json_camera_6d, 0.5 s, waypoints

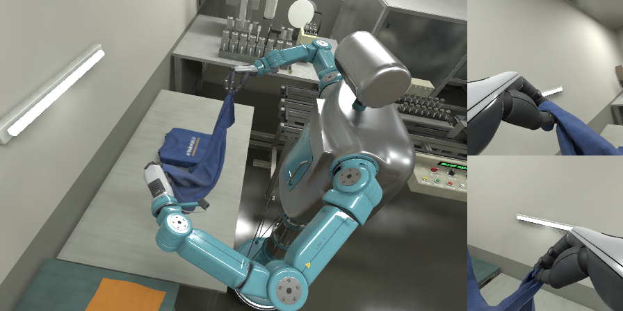R -12 -262 1046, -47 87 13, -86 -42 -27, 0, tips 12 38 124, 22 48 125, 5 51 124. L -210 41 749, -17 -20 96, 51 82 26, 0, tips 16 -39 125, 20 -52 126, 6 -48 126. Base. Camera 1219, 13 -67 -73
{"right": {"position": [-0.012, -0.262, 1.046], "rotation": [0.185, 0.238, -0.953, -0.864, -0.422, -0.273], "gripper": 0.000, "thumb": [0.012, 0.038, 0.124], "index": [0.022, 0.048, 0.125], "middle": [0.005, 0.051, 0.124]}, "left": {"position": [-0.210, 0.041, 0.749], "rotation": [0.846, -0.533, 0.038, 0.506, 0.822, 0.263], "gripper": 0.000, "thumb": [0.016, -0.039, 0.125], "index": [0.020, -0.052, 0.126], "middle": [0.006, -0.048, 0.126]}, "base": [0.000, 0.000, 0.000]}

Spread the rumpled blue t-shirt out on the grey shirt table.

{"right": {"position": [-0.023, -0.200, 1.090], "rotation": [0.180, 0.126, -0.976, -0.906, -0.364, -0.214], "gripper": 0.000, "thumb": [0.019, 0.068, 0.110], "index": [0.018, 0.029, 0.115], "middle": [0.005, 0.043, 0.120]}, "left": {"position": [-0.185, -0.039, 0.695], "rotation": [0.912, -0.392, 0.125, 0.355, 0.903, 0.240], "gripper": 0.000, "thumb": [0.019, -0.071, 0.110], "index": [0.019, -0.032, 0.117], "middle": [0.005, -0.037, 0.119]}, "base": [0.000, 0.000, 0.000]}
